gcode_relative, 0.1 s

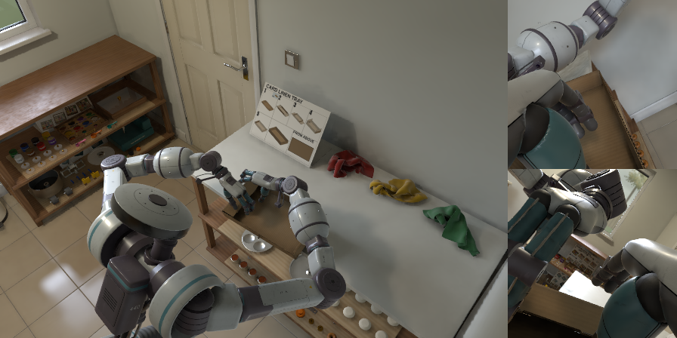R 692 163 882, -9 53 -85, -14 83 53, 107, tips 24 -4 154, 30 123 155, 6 125 154. L 591 127 868, 3 -29 -96, -11 95 -29, 58, tips 23 -18 153, 30 -96 155, 6 -96 154. Base. Camera -144 -810 2293, 47 53 -71, 71 -70 -6

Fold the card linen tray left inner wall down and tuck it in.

T1 G91 G1 X0.4 Y2.4 Z1.8 A-3.6 B-0.8 C0.6 S101.9
T1 M100 (thumb) -0.3 1.6 -0.5
T2 G91 G1 X0.0 Y0.0 Z0.0 A0.0 B0.0 C0.0 S60.1
T2 M100 (thumb) -1.1 0.8 -0.3
